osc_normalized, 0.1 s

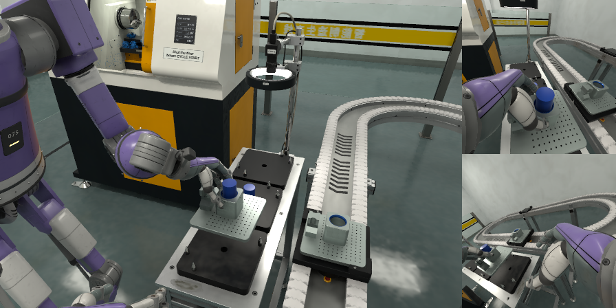R 482 -200 960, -13 81 -57, 99 16 0, 70, tips 15 4 124, 24 89 126, 6 89 125, -10 40 66. L 503 143 900, 57 0 -82, 0 -100 0, 50, tips 13 -14 124, 21 -79 125, 4 -80 126, -13 -74 121. Camera 725 -436 1396, -29 80 -52, 94 34 0

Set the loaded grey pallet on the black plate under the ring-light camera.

[0.000, 0.000, 0.000, 0.000, 0.000, 0.000, -0.46, 0.000, 0.000, 0.000, 0.000, 0.000, 0.000, 0.000, 0.000, 0.000, 0.000, 0.000, 0.000, -0.002, 0.138, 0.000, 0.000, 0.000, 0.000, 0.27, 0.000, 0.000, 0.000, 0.000, 0.000, 0.000, 0.000, 0.000, 0.000, 0.000, 0.000, 0.000]
